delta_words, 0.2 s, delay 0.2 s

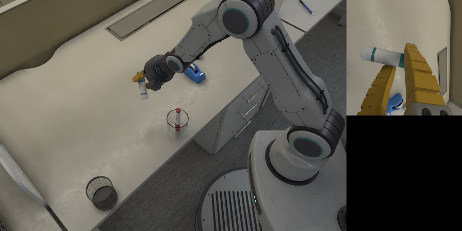R -107 758 660, -52 77 36, -58 -63 52, 33. Camera 940, 0 83 56, 100 0 0

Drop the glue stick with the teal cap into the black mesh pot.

R left 35 up 1 near 84 tipaway 7 ccw 14 tipleft 4 close 10
